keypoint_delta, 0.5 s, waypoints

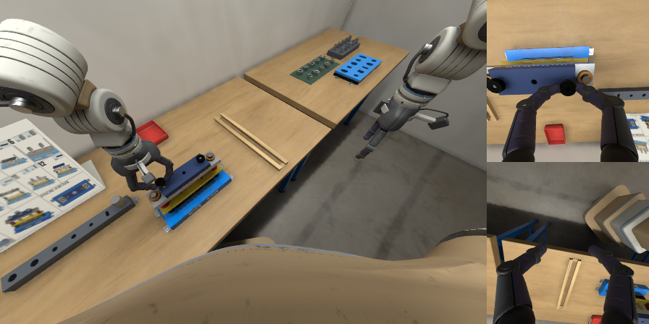R 347 361 298, 0 100 0, -59 0 -81, 68, tips 0 -43 146, 0 42 147. L -230 400 201, 0 100 0, -72 0 -69, 21, tips 0 19 145, 0 -18 146. Base. Head -9 56. Camera 596, 0 83 55, 100 0 0

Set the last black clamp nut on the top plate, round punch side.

R500500500497500496503500503t500499500i500500500 L500511500510500510489500490t500484494i500523490 B500500500
